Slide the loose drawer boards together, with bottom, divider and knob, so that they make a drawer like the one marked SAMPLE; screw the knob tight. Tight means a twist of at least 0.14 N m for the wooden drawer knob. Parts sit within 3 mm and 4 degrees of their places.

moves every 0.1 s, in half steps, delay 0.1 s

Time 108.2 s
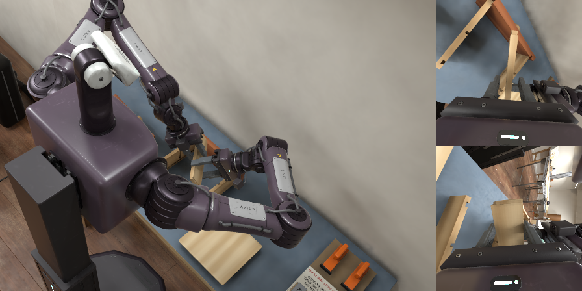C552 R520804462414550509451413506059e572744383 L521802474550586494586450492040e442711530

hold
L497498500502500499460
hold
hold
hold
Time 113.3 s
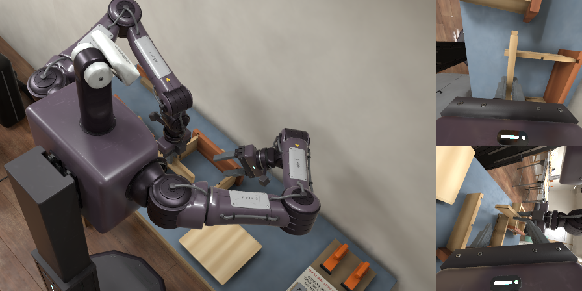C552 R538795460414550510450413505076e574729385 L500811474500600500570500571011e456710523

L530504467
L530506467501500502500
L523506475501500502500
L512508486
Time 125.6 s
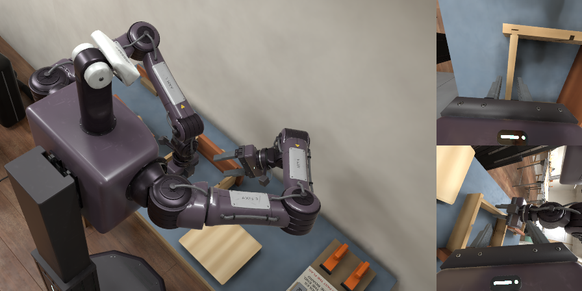C552 R538795460414550510450413505076e574729385 L508831466500600500570500571032e469723515

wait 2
R507498482500500500464e500488497 L497482500
R514498469e500476490 L497464502499500498512
R510496477 L493446510
L488438527500500500500e470454520
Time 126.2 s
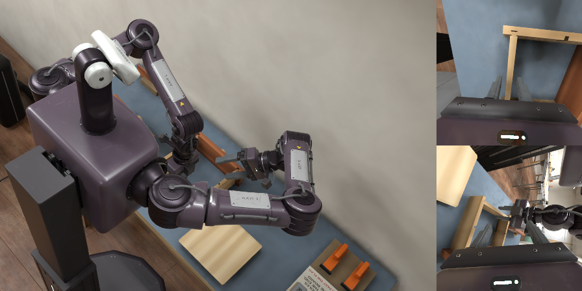C552 R540795457414550510451413505076e574727383 L508827466500600500570500571032e467721516

L476452558
L468474584
R496500501 L460490600
L460496606
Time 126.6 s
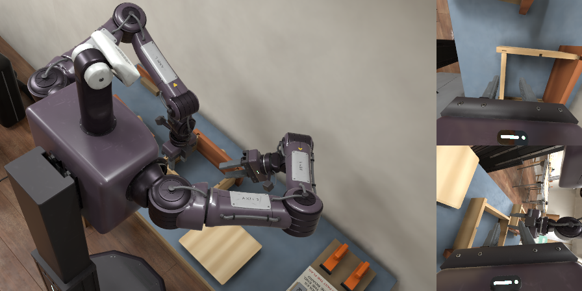C552 R540794456414550510451413505040e574726383 L504817478500600500570500571044e456713523

L459498609e421488532
L458498607e425488524
L459498609e423492521
L459498609500498500500e431496515
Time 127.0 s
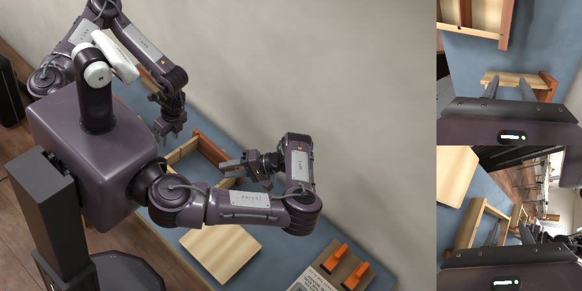C552 R540794456414550510451413505040e574726383 L495817502500600500570500571044e437710531

L459498609
L459496609e440514510
L458498607e446520508
L459498609e456522505
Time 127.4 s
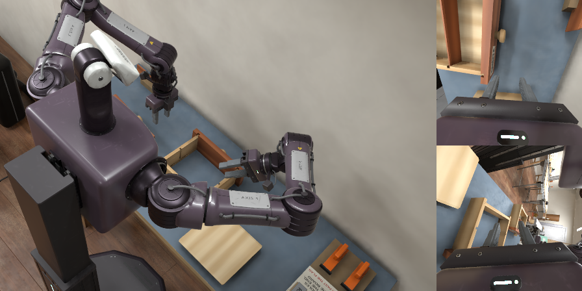C552 R540794456414550510451413505040e574726383 L486816526500600499570501572044e421710534

L459498609e465522504
L460498606
L461498607503498500500
L461498607e497518502
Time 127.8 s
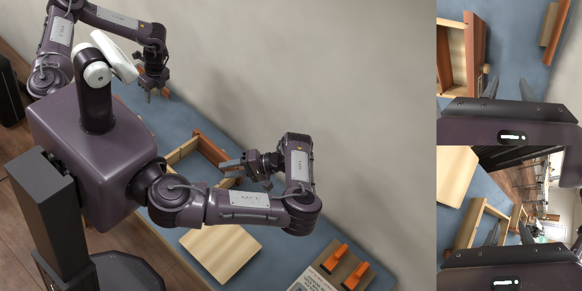C552 R540794456414550510450413505040e574726383 L477816551500600499570501572044e411714535

L461498607
L460498606
L461496607
L463496603
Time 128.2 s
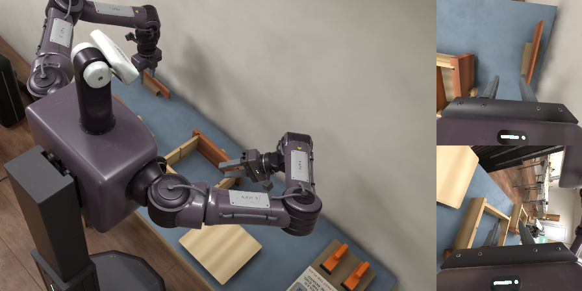C552 R540794456414550510450413505040e574726383 L468816575500600499569501572044e412717535

L467502585
L475508564
L485510536
L494510512
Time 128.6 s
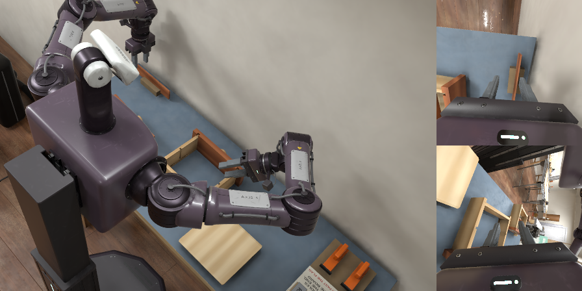C552 R540794456414550510450413505040e574726383 L461817594500600499569501572044e421721536

hold
L498500497
hold
hold
